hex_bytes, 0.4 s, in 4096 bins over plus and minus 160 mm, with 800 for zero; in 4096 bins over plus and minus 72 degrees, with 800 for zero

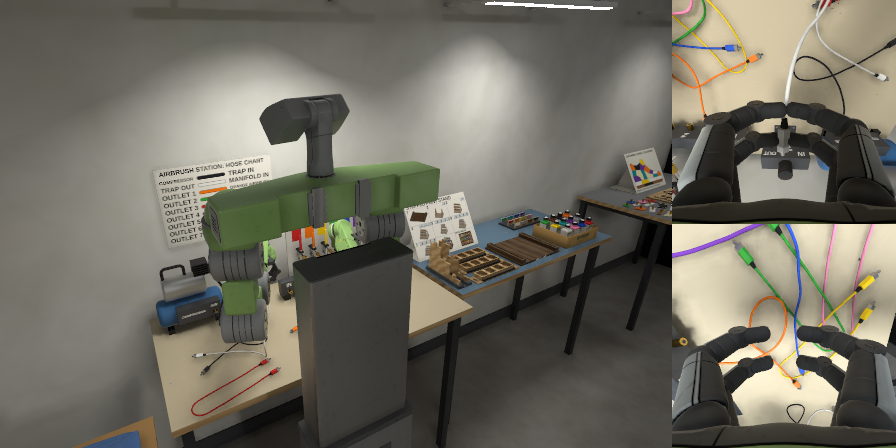R 2 857 1369, 1 100 0, 32 0 -95, 25, tips 19 -20 131, 18 21 131, -18 21 131, -18 -20 131. L -282 757 1271, -1 100 3, -87 1 -49, 0, tips 18 9 132, 18 -5 130, -18 -11 129, -18 11 129. Base. Camera 982, -1 39 92, 100 3 0

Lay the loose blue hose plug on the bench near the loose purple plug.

8067FF801800800800CD28008008008008008008008008008008008006D96C1B8D7EB8387FFFFF800800800800800800800800800800800800800800800
